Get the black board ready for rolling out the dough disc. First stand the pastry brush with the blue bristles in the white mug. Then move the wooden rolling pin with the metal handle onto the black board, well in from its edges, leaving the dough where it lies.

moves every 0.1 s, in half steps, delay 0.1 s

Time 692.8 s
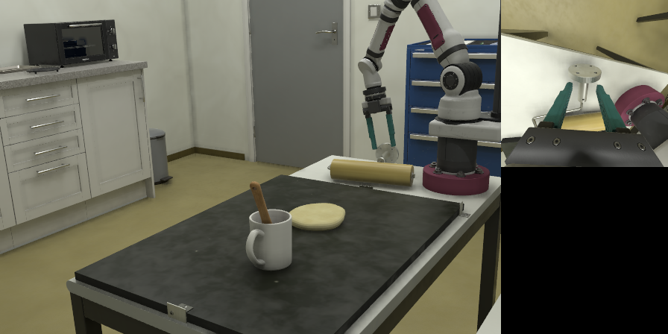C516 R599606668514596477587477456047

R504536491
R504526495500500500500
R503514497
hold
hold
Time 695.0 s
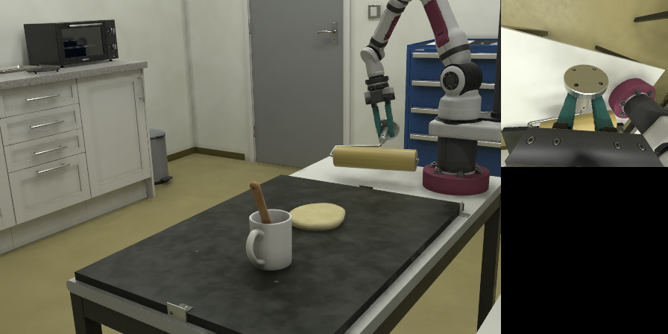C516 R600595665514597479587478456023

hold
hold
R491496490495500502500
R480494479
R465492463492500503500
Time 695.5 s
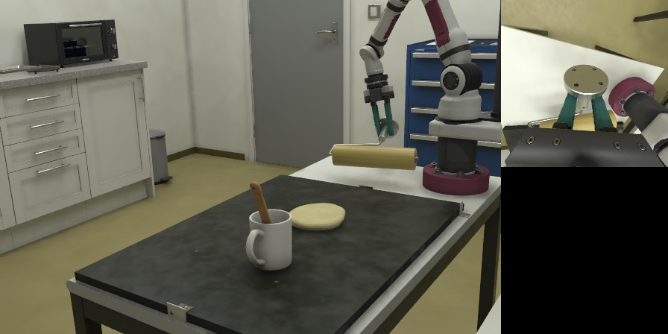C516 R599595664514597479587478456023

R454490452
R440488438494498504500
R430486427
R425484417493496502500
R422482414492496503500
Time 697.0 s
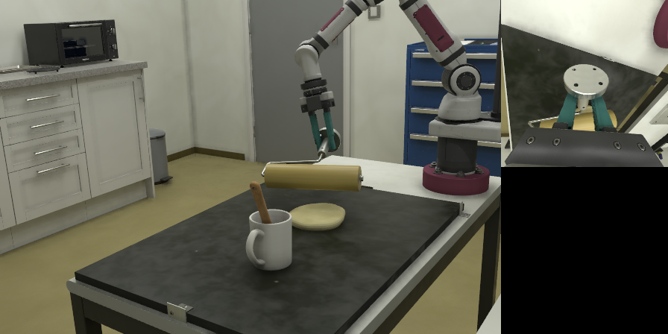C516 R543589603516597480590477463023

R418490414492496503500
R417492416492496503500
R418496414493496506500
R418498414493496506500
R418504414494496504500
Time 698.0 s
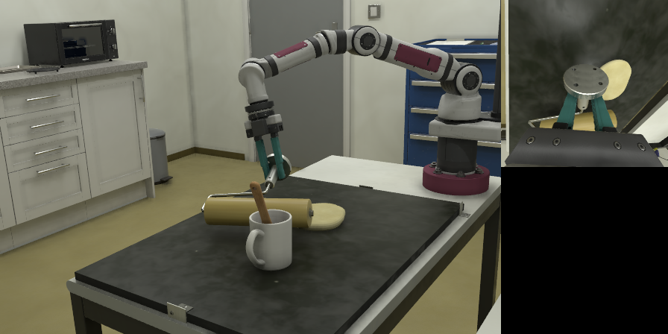C516 R511598567517597480592477468023

R494546498
R497542501
R500538504
R501530503
R499516502
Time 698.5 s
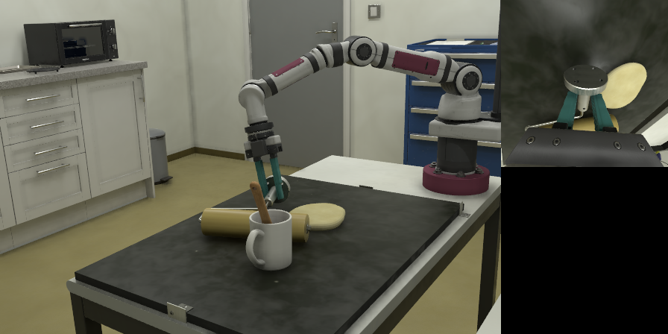C516 R510608567516596477593477470023

R500510500
R499504502504502501500
R499500502504502500500
R499498502504502500500
R500500500
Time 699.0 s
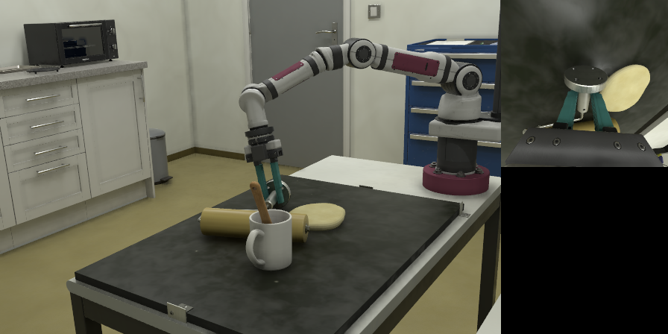C516 R510610567516596478593477470023

hold
hold
R500500500502502501523
hold
hold
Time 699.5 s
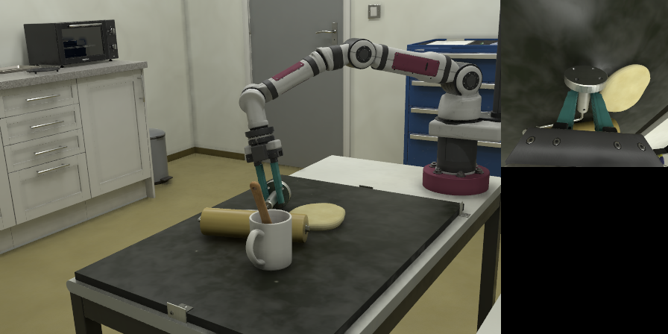C516 R510610567516596479592478469023

hold
hold
hold
R499498502
R497488503
R495474507
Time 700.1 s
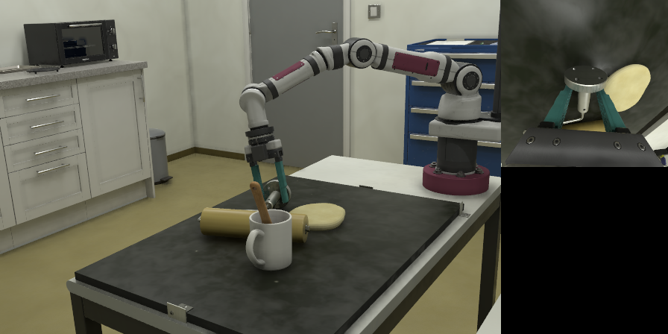C516 R510609567516597479592478468046

R492456510
R491438512
R490420513
R490408515
R493414512
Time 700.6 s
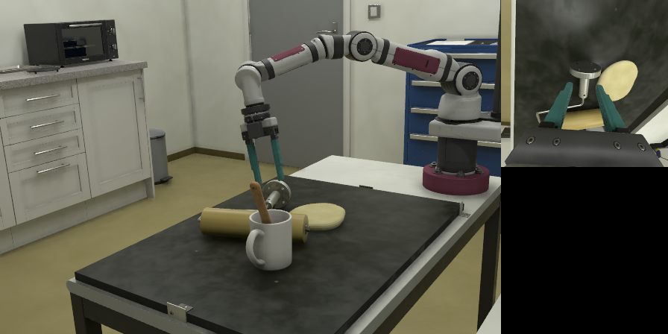C516 R508592570515597479592478468046

R495428509
R498450506
R499466504
R499484502
hold
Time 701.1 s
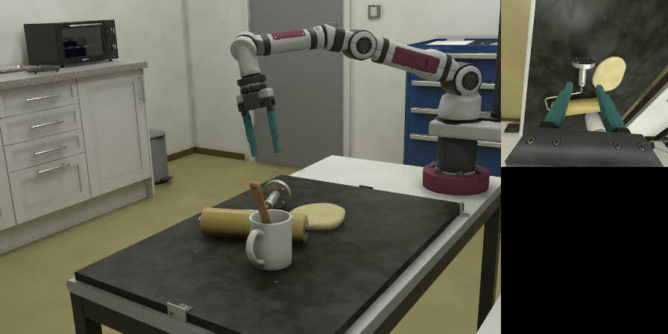C516 R507579572516597479592478468046

R500500500
hold
hold
hold
hold
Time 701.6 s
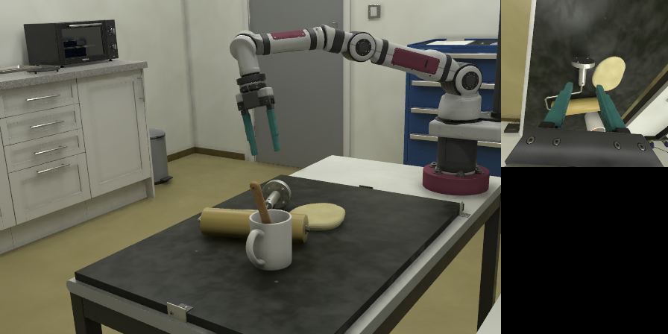C516 R507579572516597479592478468046

hold
hold
hold
hold
hold
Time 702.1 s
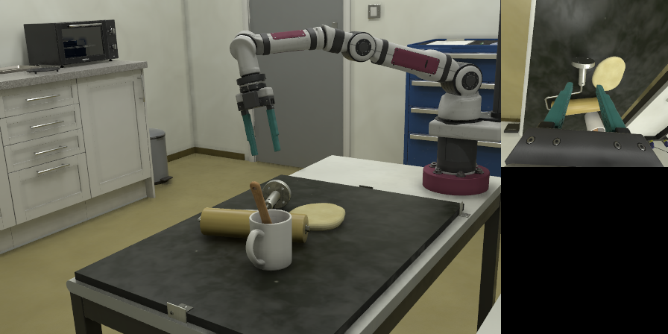C516 R507579572516597479592478468046

done
